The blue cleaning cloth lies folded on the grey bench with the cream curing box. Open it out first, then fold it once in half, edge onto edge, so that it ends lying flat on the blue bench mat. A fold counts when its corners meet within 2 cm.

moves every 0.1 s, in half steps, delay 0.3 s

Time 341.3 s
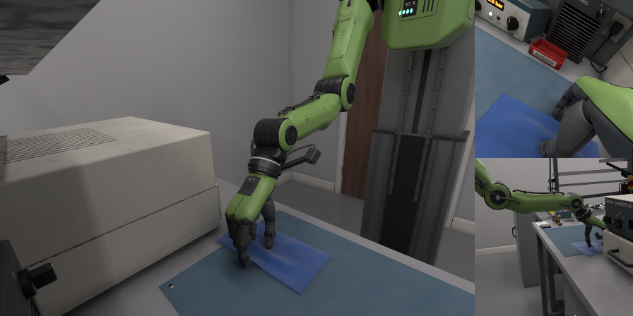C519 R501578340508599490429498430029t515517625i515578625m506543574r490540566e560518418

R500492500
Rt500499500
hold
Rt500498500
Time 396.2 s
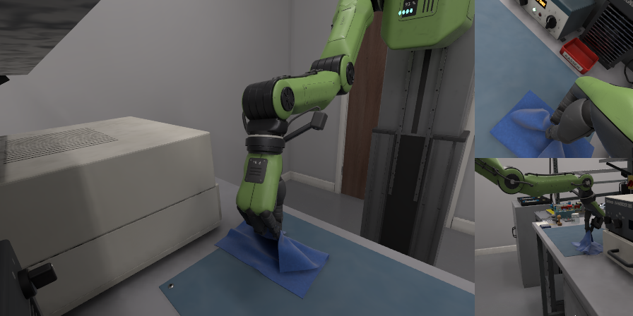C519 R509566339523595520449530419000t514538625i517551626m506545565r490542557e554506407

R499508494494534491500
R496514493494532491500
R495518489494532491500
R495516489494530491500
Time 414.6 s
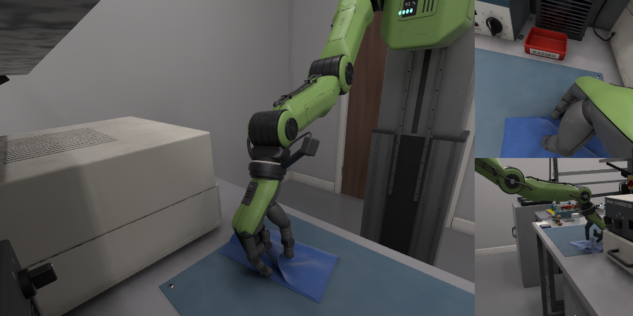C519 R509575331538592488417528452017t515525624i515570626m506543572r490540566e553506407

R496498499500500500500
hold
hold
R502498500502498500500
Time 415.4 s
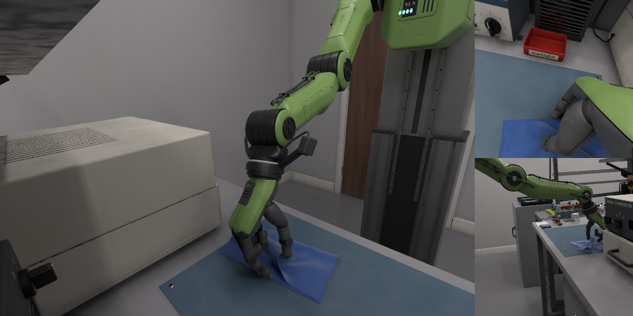C519 R508575331538592489417529451018t515524624i515570625m506544574r490540566e552504406

R506480499515466503500i499503501m500500502
R504486499513468505500
R504492501510468506500
R505494503506470507500
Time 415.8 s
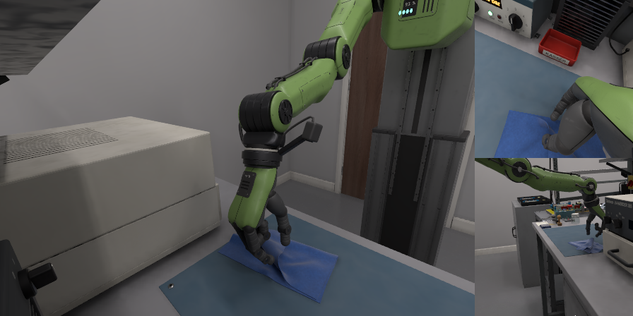C519 R508569332537593508429534438015t515526624i516567625m506544574r490540566e549496402

R507496503504470507500
R506496501504468507500
R506498501504466507500
R506498501504464509500
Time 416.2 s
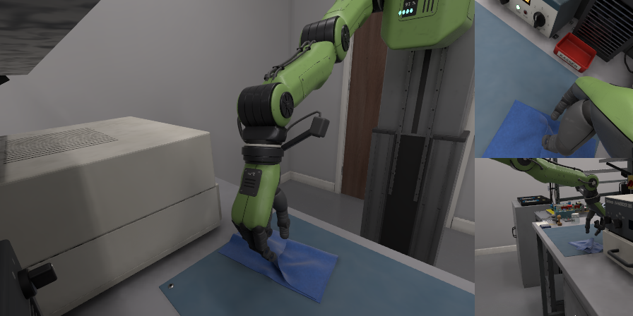C519 R509567332530593521443535426016t515525624i515569626m506544574r490540566e546487398

R509500502506464509500
R509498502506462509500
R507498503504462507500e505502497
R507500503504462507500
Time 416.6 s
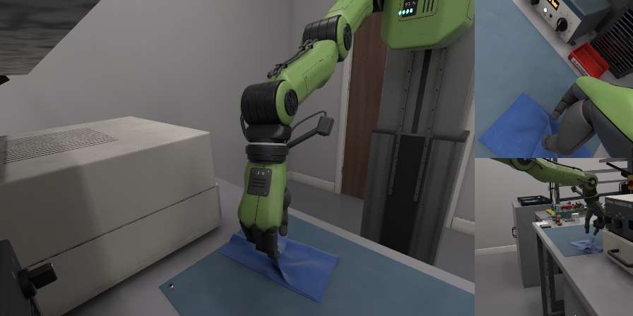C519 R510567333518594529461534415016t515525624i515569626m506544574r490540566e546487397

R507502505504462507500
R507500503506462507500
R507502505506464507500
R506498501505466505500
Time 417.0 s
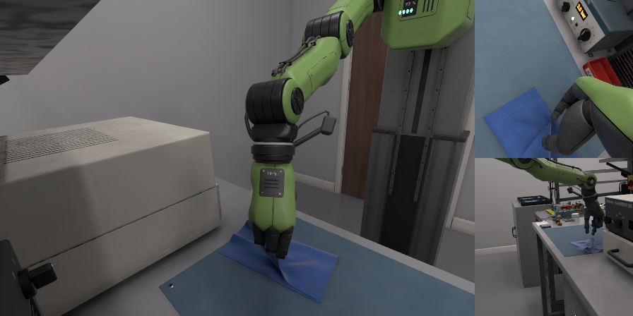C519 R511567334503593535483535408016t515525624i515569626m506544574r490540566e547486396

R507500503505466505500
R507500505505466505500
R505500505503466503500
R507500503503468503500
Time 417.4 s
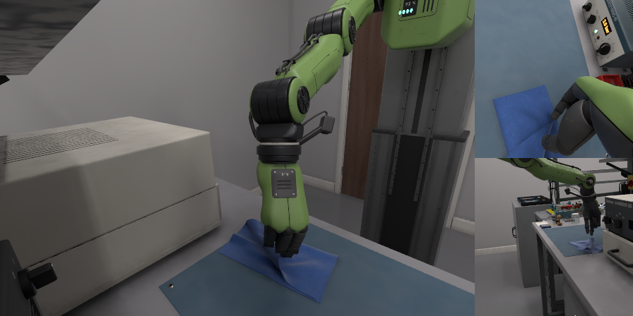C519 R511567334490592538505538408016t515525624i515569626m506544574r490540566e547484395

R507504505501466504500
R505500505501466506500
R508506508501466504500
R505502505499466506500
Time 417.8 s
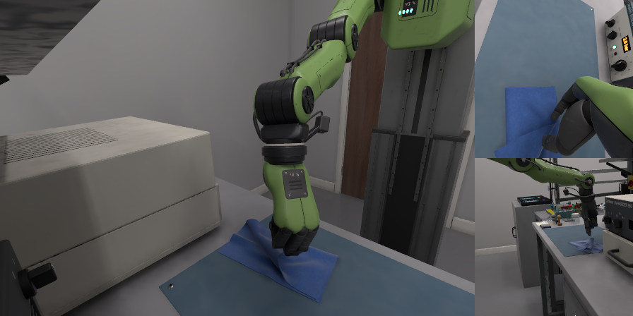C519 R512567335478591536525541412016t515525624i515569626m506544574r490540566e549488396

R506504507499464506500
R504504507499464506500
R506506507501466506500
R506508507501468506500
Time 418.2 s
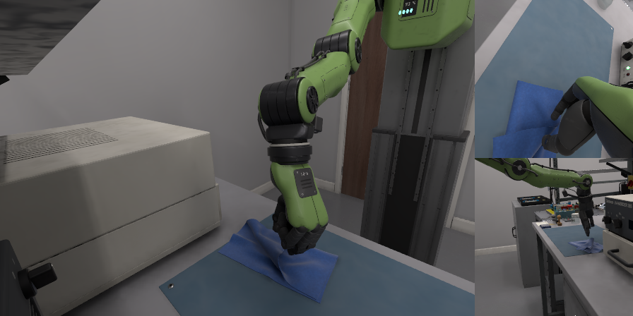C519 R513567336466590529544542421016t515525624i515569626m506544574r490540566e553494398

R503510505501466506500
R504514507503466505500
R504516507501468506500
R504520507499470506500
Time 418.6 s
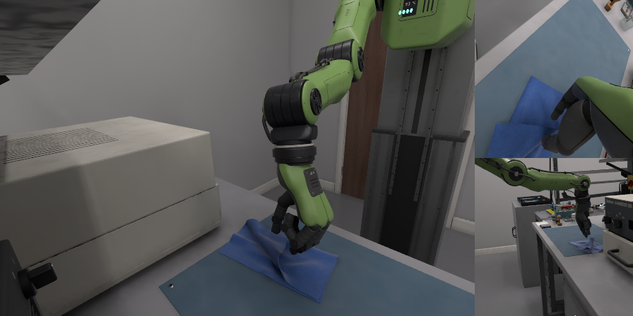C519 R514569337457588519560544433016t515525624i515569626m506544574r490540566e556499400

R503522505493482508500
R503520503490492508500
R500512502
R500504500497500503500
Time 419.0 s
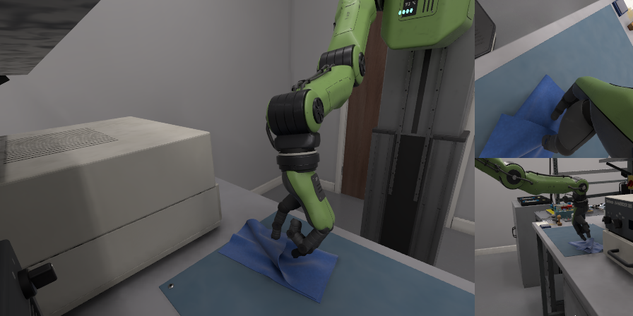C519 R514572338450586509572547449016t515525624i515569626m506544574r490540566e557502401

hold
hold
R492500502
R485500505502502502500
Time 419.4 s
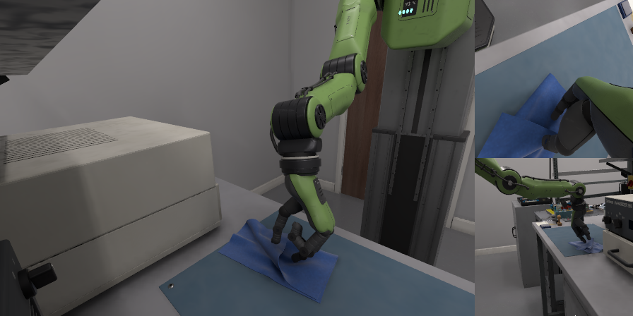C519 R514574338447585504571547447016t515525624i515569626m506544574r490540566e560506404

R481500508
R483500508502500502500
R484500510504500501500
R484500510
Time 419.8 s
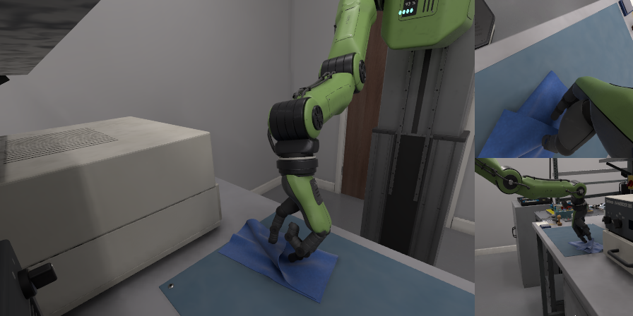C519 R513574338447584505570547447016t515525624i515569626m506544574r490540566e559506404

R486500511504500501500
R486500511504500499500
R488498513506502499500
R491500516506502499500
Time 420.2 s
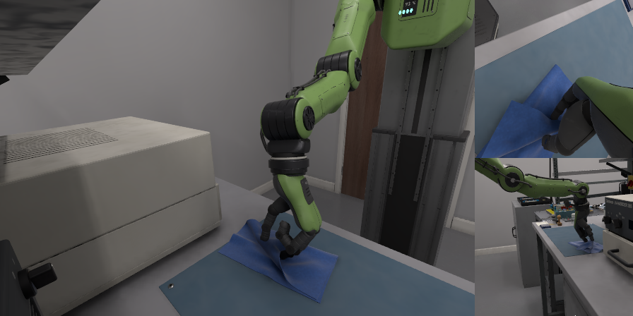C519 R509574340446584507570549448016t515525624i515569626m506544574r490540566e556504404

R496498517507500496500
R500500518507500496500
R502498516507500496500
R502500516507500496500
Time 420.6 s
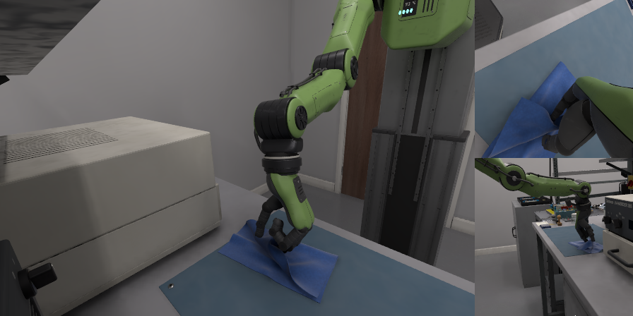C519 R507574343447584510570550449016t515525624i515569626m506544574r490540566e554503404

R500498510
hold
hold
hold
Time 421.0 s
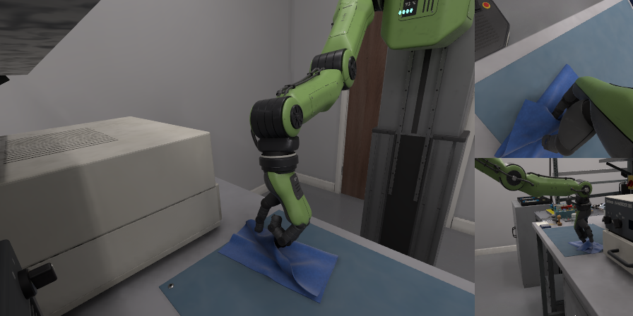C519 R507574347449585515572551452016t515525624i515569626m506544574r490540566e553503404

Rt500505500i500493499
R498502500
Ri500494500
R498502498t500503500i501496500
Rt500503500i501495500
R500502500t500503500i501495500
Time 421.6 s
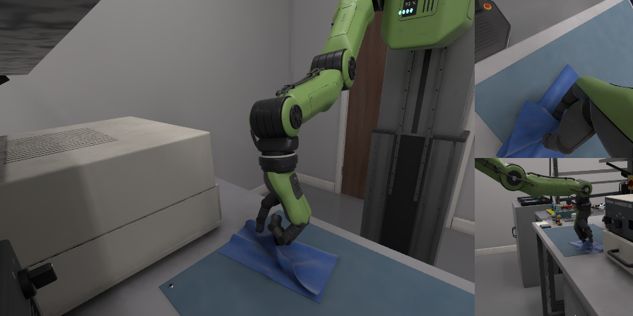C519 R507574348449585515572551452010t515529624i515564625m506544574r490540566e553503404

R502502500t500504500i500495500
R504502499t500504500i500495500
R505502497498500500500t500504500i501495500
Rt500504500i501495499
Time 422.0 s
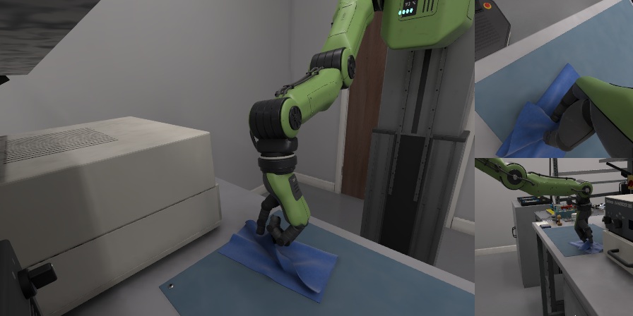C519 R507575347449585515571551452005t515532624i516559625m506544574r490540566e553502404

R503502497t500504500i501495499
R503502497t499504500i500495499
R505502497t499505500
R505502497498500500500t500506500
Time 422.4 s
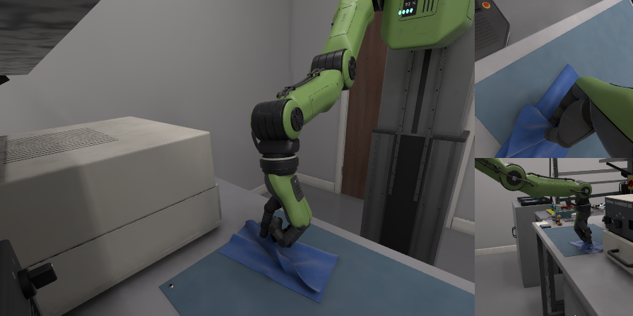C519 R507575347449585515571551452000t515537624i517553626m506544574r490540566e554503404

Rt500508499i501495498
R504502499i501494498
R504502499t501511496i502489496m500500497r500500497
hold
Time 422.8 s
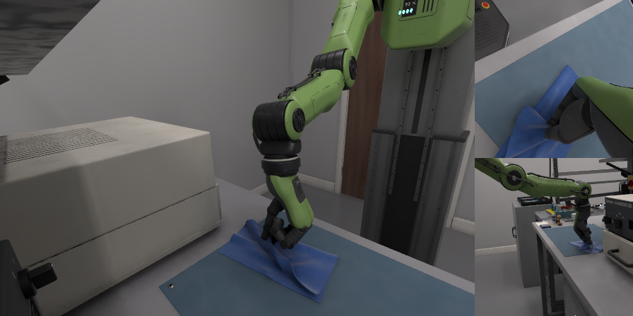C519 R508576347449585514571551452000t515538625i516552626m506544574r490540566e554503404

R500496498m500500497r500500497
R500490498m500500497r500500497
R498484498m500500497
R498484500502500500500m500500497r500500497
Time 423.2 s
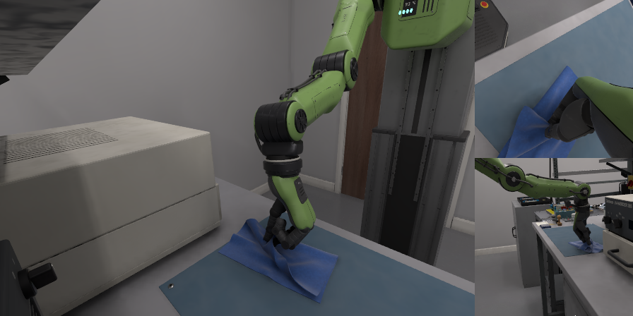C519 R509576346449585514571550451000t515539625i517553626m506544572r490540564e555504404

Rm500500497r500501497
R498496500m500500497
Rm500500497r500501498
Rm500501498r500501499
